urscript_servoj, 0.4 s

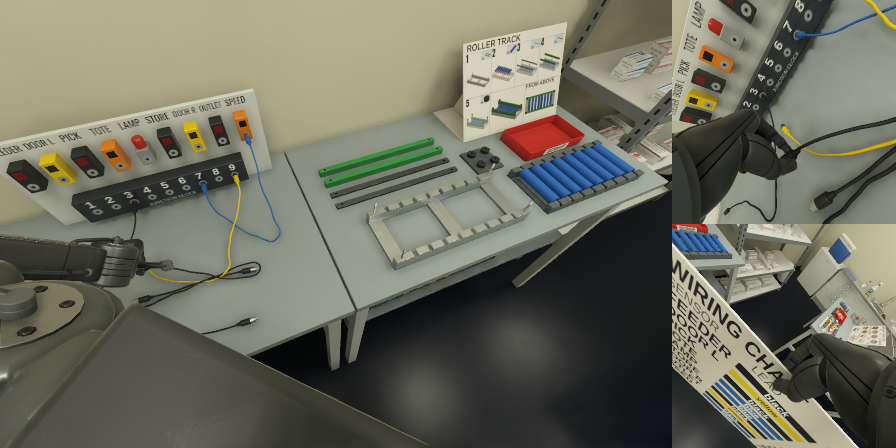R joints 41 113 -44 65 109 -71 -7, 287 -726 1273, -16 11 -98, 83 -52 -19, 0, tips 12 34 104, 17 43 105, 3 43 104, -11 41 102, -23 41 92. L joints 53 100 -114 115 6 -53 111, 232 562 921, -17 21 -96, -70 -71 -2, 2, tips 12 -29 105, 14 -51 106, 6 -37 55, -9 -35 49, -18 -35 45. Torso joints 874. Base. Head 23 54. Camera 118 27 1534, 53 23 -81, 39 -92 0
servoj([0.7182, 1.9664, -0.7597, 1.1426, 1.9036, -1.2405, -0.1266]) # right
rq_move(255) # right
set_thumb([0.012, 0.034, 0.104]) # right
set_index([0.017, 0.043, 0.105]) # right
set_middle([0.003, 0.043, 0.104]) # right
set_ring([-0.011, 0.041, 0.102]) # right
set_little([-0.023, 0.041, 0.092]) # right
servoj([0.9337, 1.7480, -1.9958, 2.0068, 0.1016, -0.9199, 1.9416]) # left
rq_move(248) # left
set_thumb([0.012, -0.029, 0.105]) # left
set_index([0.014, -0.051, 0.106]) # left
set_middle([0.006, -0.037, 0.055]) # left
set_ring([-0.009, -0.035, 0.049]) # left
set_little([-0.018, -0.035, 0.045]) # left
set_torso([0.874])
set_base([0.000, 0.000, 0.0000])
set_head([0.4005, 0.9509])

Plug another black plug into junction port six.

servoj([0.7171, 1.9677, -0.7573, 1.1437, 1.9032, -1.2420, -0.1254]) # right
set_thumb([0.012, 0.063, 0.088]) # right
set_index([0.016, 0.022, 0.092]) # right
set_middle([0.004, 0.037, 0.101]) # right
set_ring([-0.010, 0.037, 0.100]) # right
servoj([0.9345, 1.6107, -1.8684, 1.6152, 0.1650, -0.4872, 1.5852]) # left
rq_move(255) # left
set_thumb([0.013, -0.045, 0.100]) # left
set_index([0.016, -0.034, 0.100]) # left
set_middle([0.006, -0.037, 0.054]) # left
set_ring([-0.009, -0.036, 0.047]) # left
set_little([-0.018, -0.035, 0.044]) # left
